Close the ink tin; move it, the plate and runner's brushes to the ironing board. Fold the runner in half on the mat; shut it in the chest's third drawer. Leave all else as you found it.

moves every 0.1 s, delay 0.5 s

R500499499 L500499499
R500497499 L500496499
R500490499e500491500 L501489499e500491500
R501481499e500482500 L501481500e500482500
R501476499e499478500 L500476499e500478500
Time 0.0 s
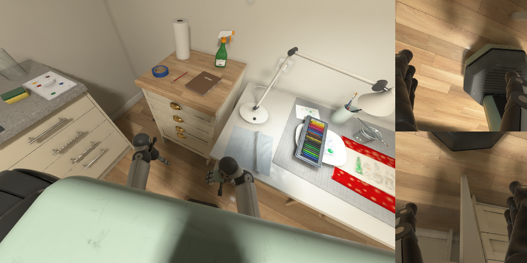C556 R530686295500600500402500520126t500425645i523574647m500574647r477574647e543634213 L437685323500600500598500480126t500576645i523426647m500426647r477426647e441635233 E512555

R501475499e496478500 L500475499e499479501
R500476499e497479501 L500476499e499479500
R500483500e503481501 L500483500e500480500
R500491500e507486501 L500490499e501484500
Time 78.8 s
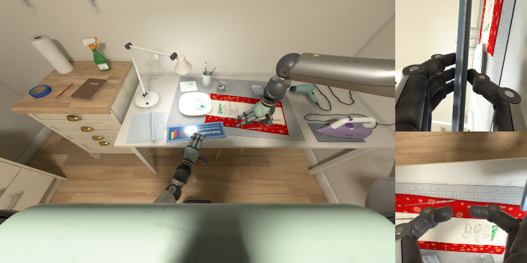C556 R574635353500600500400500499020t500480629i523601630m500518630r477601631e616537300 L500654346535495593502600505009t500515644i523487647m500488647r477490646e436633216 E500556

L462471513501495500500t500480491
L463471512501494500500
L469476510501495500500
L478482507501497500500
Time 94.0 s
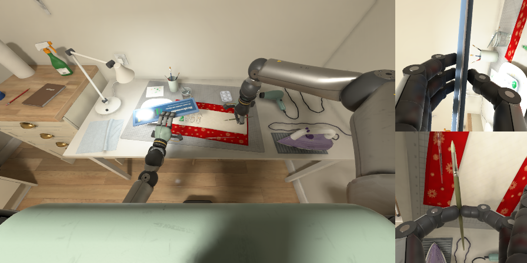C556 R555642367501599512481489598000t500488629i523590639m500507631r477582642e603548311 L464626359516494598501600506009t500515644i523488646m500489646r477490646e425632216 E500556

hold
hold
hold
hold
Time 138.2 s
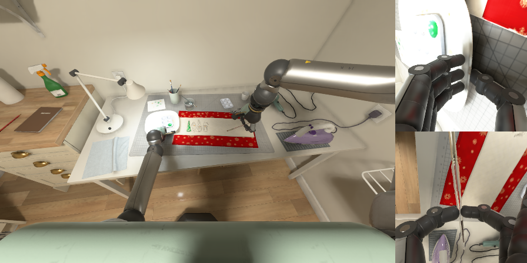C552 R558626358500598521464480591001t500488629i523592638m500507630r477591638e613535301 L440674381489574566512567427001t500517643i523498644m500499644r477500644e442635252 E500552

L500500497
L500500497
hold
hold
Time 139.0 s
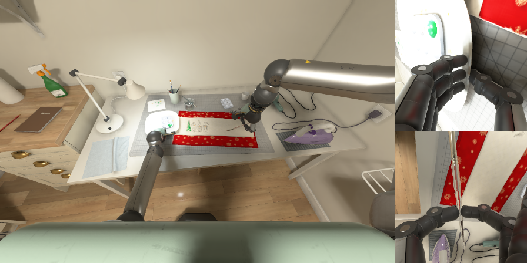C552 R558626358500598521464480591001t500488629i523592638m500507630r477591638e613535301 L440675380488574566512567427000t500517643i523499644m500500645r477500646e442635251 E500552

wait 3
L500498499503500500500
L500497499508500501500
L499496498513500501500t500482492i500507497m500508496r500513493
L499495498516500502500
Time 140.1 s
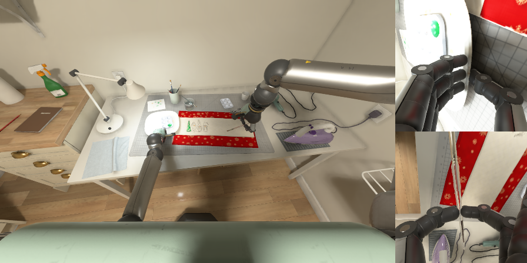C552 R558626358500598521464480591001t500488629i523592638m500507630r477591638e613535301 L440674380488568572511573433000t500517643i523499644m500500645r477500645e442635248 E500552

L499489498519500503500
L500488498518500503500t500484493i500508496m500509495r500514492
L500488498518500502500
L500487497518500502500
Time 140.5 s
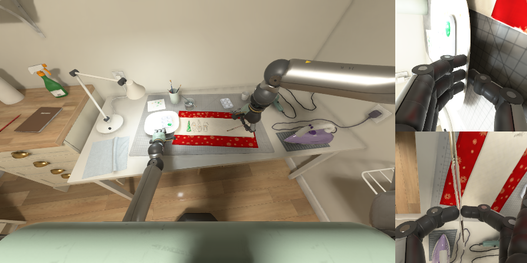C552 R558626358500598521464480591001t500488629i523592638m500507630r477591638e613535301 L440671380486547587508588453000t500516643i523499644m500500645r477500646e441636240 E500552

L500481495519500503500t500485494i500511494m500511494r500515492
L501474492519500503500
L502468488519500503500
L503463483518501503500t500487495i500514492m500514492r500519489
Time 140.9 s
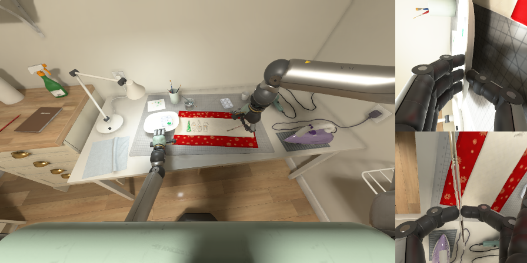C552 R558626358500598521464480591001t500488629i523592638m500507630r477591638e613535301 L440666380484522596503598478000t500515642i523498645m500499645r477500646e441637235 E500552

L506460477512503502500
L509457473506506500500
L511455470503508500500
L511457471502508501500
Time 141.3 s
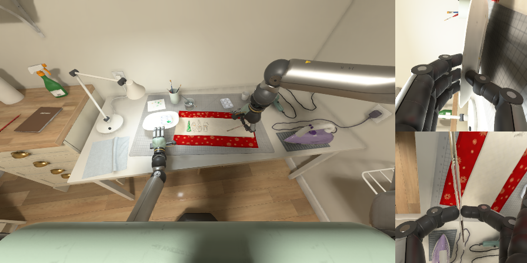C552 R558626358500598521464480591001t500488629i523592638m500507630r477591638e614535301 L440658377484496599499600504000t500514642i523496647m500497647r477498648e441637233 E500552

L509466477502506500500t500487496
L506475483503505500500
L503486491
hold
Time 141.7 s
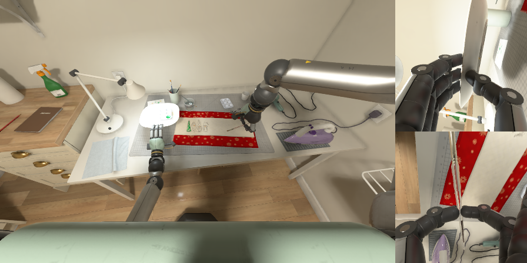C552 R558626358500598521464480591001t500488629i523592638m500507630r477591638e613535301 L443640367490484598499599516000t500515642i523496646m500497647r477498647e437636224 E500552

L499498499
Lt500488497i500514492m500514492
hold
B500498496
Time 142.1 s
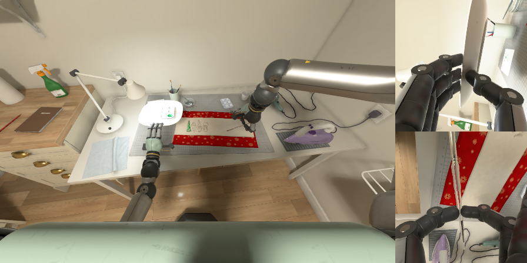C552 R558626358500598521464480591001t500488629i523592638m500507630r477591638e613535301 L447628358499484599500599516000t500515642i523497646m500497646r477499647e431634213 E500552

B501495490
B502491482
B502487475
Lt500488497i500515491r500519488 B502482468
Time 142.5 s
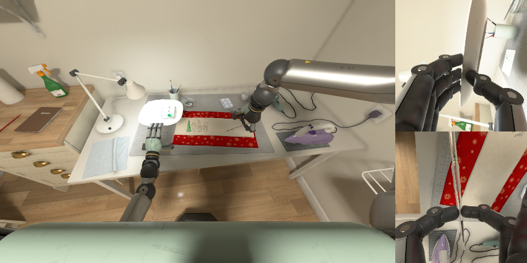C552 R558626358500598521464480591001t500488629i523592638m500507630r477591638e613535301 L447627358499483599500599517000t500515642i523497646m500498646r477499647e430634212 E500552

B503479461
B503476453
B503473449
B503470443
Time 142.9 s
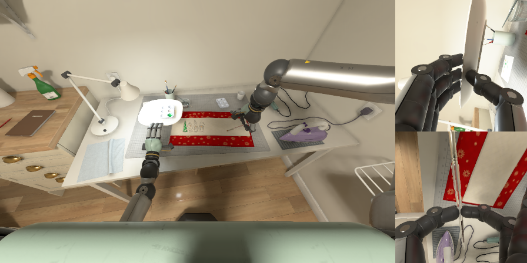C552 R558626358500598521464480591001t500488629i523592638m500507630r477591638e613535302 L448628358499483599500599517000t500515642i523497646m500498646r477499647e430634211 E500552

B504467437
B504464432
B504463429
B504461425
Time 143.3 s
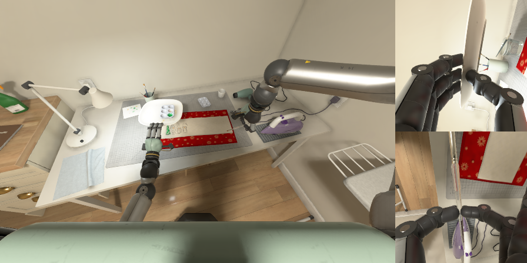C552 R558626358500598521464480591001t500488629i523592638m500507630r477591638e611535303 L447628358499483599500599517000t500515642i523497646m500498646r477499647e429634210 E500552

B504459421
Lt500489498i500516491m500515492r500520488 B504457418
B504456417
B504455416
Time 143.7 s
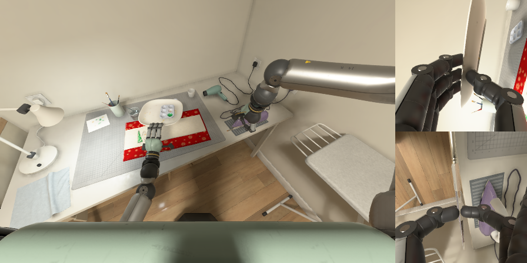C552 R558626358500598521464480591001t500488629i523592638m500507630r477591638e609535303 L447628358499483599500599517000t500515642i523497646m500498646r477499647e429634210 E500552

B504456416
B503456414
B503457417
B504458420
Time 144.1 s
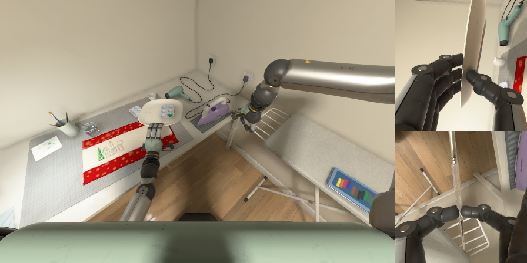C552 R558626358500598521464480591001t500488629i523592638m500507630r477591638e609535304 L448628358498483599500599517000t500516642i523497646m500498646r477499647e428633209 E500552

L498498498501500500500 B504458421
Lt500487497r500519488 B504460424
B504462427
B504464431
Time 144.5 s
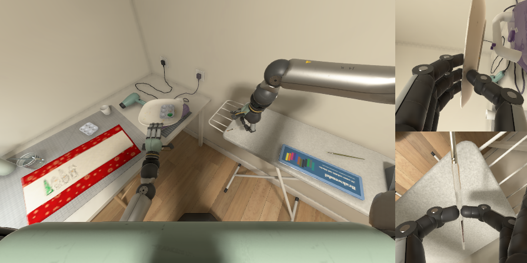C552 R558626357500598521464480591001t500489629i523592638m500507631r477591638e609535303 L447628358499483599500599517000t500516643i523498646m500499646r477500647e428633209 E500552

B504467437
L498498498 B503469441
B503472447
B503475452
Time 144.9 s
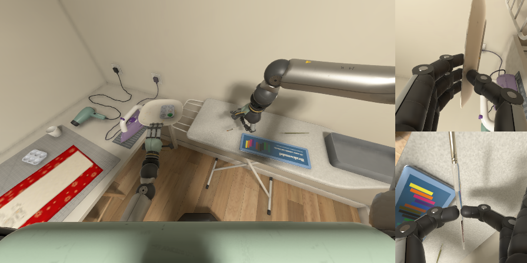C552 R558626358500598521464480591001t500489629i523592638m500507631r477591638e609535303 L447628358498484599500599516000t500516643i523498646m500499646r477500647e428633209 E500552

B503479459
B502482466
B502486473
B502490480
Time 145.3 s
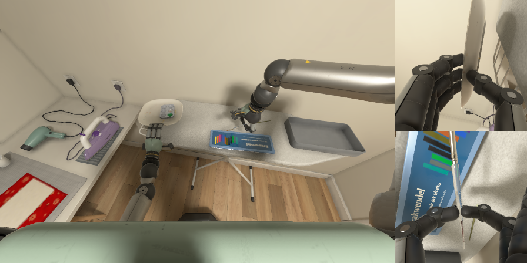C552 R557626358500598521464480591001t500489629i523592638m500507631r477591638e610535303 L447628358498484599500599516000t500516643i523498646m500499646r477500647e428633210 E500552

B501494488
hold
hold
hold
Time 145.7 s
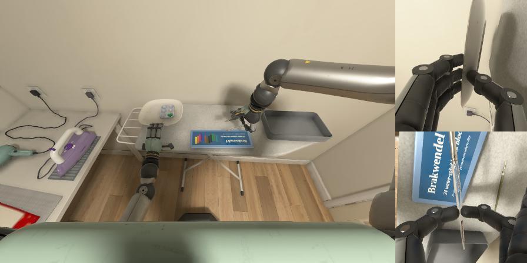C552 R557626358500598521464480591001t500489629i523592638m500507631r477591638e611535302 L447627358499484599500599516000t500516643i523498646m500499646r477500647e429633211 E500552

hold
hold
hold
R491500506 L499500497499500500500
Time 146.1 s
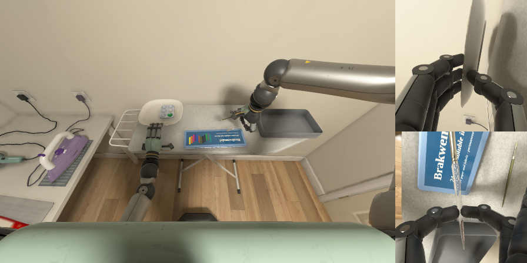C552 R557626358500598521464480591001t500489629i523592638m500507631r477591638e613535301 L447628358499484599500599516000t500516643i523498646m500499646r477500647e430633212 E500552

R481501514500500501500 L497502495497500500500
R471503522 L496504494496500500500
R464504529500499502500 L496505492496500500500
R460505532500499502500 L496506491495500500500
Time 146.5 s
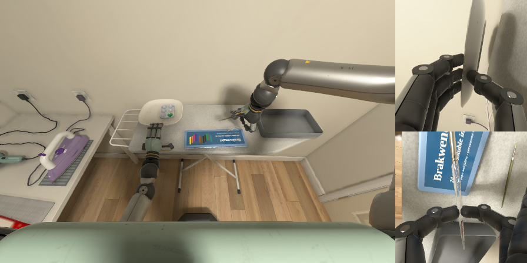C552 R558626358500598521464480591001t500489629i523592638m500507631r477591638e613535301 L447628358499484599500599516000t500516643i523498646m500499646r477500647e430633212 E500552

R460504532500500502500e456504523 L496506491495500500500
R460504532500500502500e453505521 L496506491495500500500
R461504531e453506517 L496505491495500500500
R461505531501499502500e450507515 L496506491495500500500
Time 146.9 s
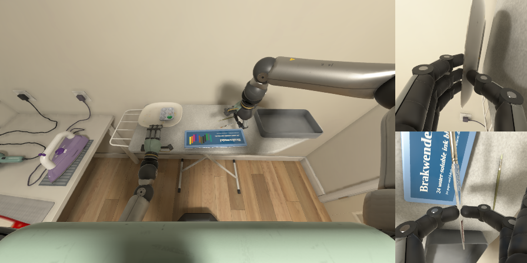C552 R548627366498598520465480591001t500489629i523592638m500507631r477591638e606536306 L447630356499491600500600509000t500516643i523498646m500499646r477500647e429633210 E500552

R462505530501499502500 L496506492495500500500i500515490m500513492
R467509526501500502500 L497507493493500500500
R476514519 L498506495490500500500
R486517512501500501500 L499506497487500500500
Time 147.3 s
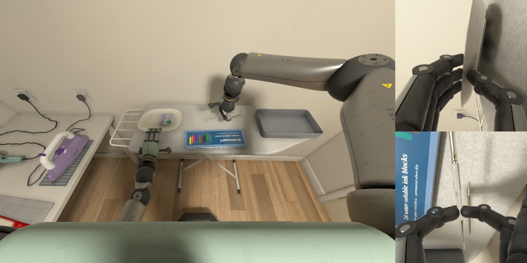C552 R531630380495598519465480591001t500489629i523592638m500507631r477591638e588538316 L445633353498501600500600499000t500516643i523498646m500499646r477500647e428631206 E500552

R494518505 L500506499484499500500
R500519501 L500507499483499500500
R501521499500500500500 L501507500482500500500
R501517499 L500506501482500500500t500485494r500518488
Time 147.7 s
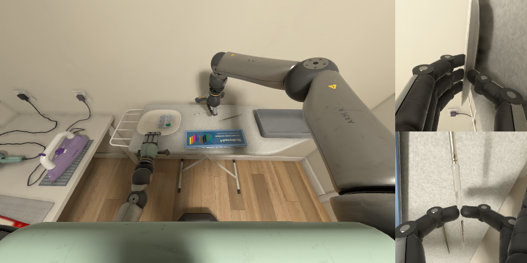C552 R516634392493598519465480591001t500489629i523592638m500507631r477591638e566542321 L444637350499512599500599488000t500517643i523499645m500500646r477501647e427630204 E500552

R500513499 L500505501483500500500
R500508499 L500504501483500500500
R500506498 L500503501484500500500i500510494m500509494
R501504498 L500501501487499500500
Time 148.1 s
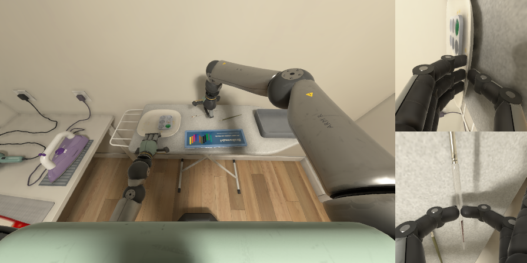C552 R513642395492598520465479591001t500489629i523592638m500507631r477591638e558549322 L443640350498536593500593464000t500517644i523501644m500501645r477501646e427631207 E500552

R501503498 L500502500490499500500
L500503499494500500500
hold
Rt500503499m500494496
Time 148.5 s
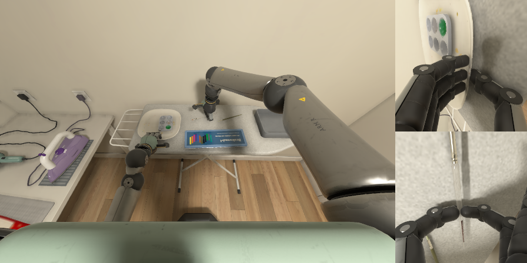C552 R513648395493598519465479591001t500489629i523592638m500507631r477591638e557553322 L443643350499559580500580441000t500518645i523502643m500502644r477503645e427634217 E500552

hold
Li500508495m500508495
hold
hold
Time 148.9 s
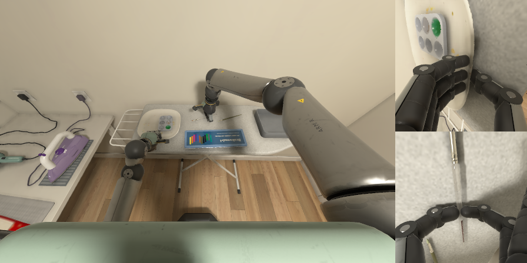C552 R513650395493598519465479591001t500489629i523592638m500507631r477591638e556554322 L443643351499569573500573431000t500518645i523502643m500502644r477503645e429635225 E500552

R501499499
hold
hold
hold
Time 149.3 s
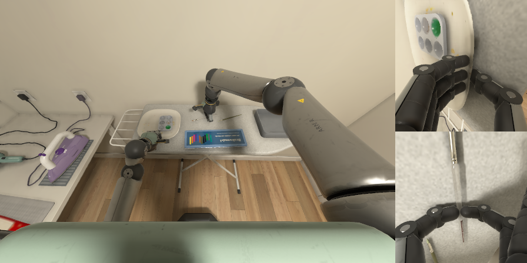C552 R513649395493598519465479591001t500488629i523592638m500507630r477591638e556554322 L443643351499569573500573431000t500518645i523502643m500502643r477502645e429636225 E500552

Rt500502499m500497498 L500502499499500499500t500491497i500504498m500504498r500509495
Rt500500499m500499500 L500501498t500499500i500501500m500501500r500501500
Rt500499500m500501500 L501500497t500501500i500499500m500499500r500499500
L501499497
Rt500498500m500502500 L501498498t500501499i500499499m500499499r500500499
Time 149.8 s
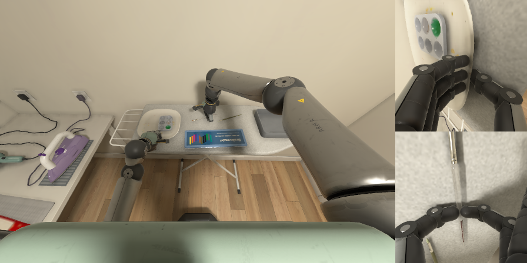C552 R513649395493598519465479591001t500488629i523592638m500507630r477591638e556554322 L443643351499569573500573431000t500518645i523502642m500502643r477502645e429636225 E500552

Rt500495500i500505496m500506500r500505496 L501497497t500502499r500500499
R501498499t500493500m500509500r500507495 L501496495t500506500i500495500m500495500r500496499
Rt500493500m500509500r500507494 L501496492t500510500i500485503m500486502r500490500
R501494498i500504497r500507494 L500497489t500511500i500480503m500484502r500481501
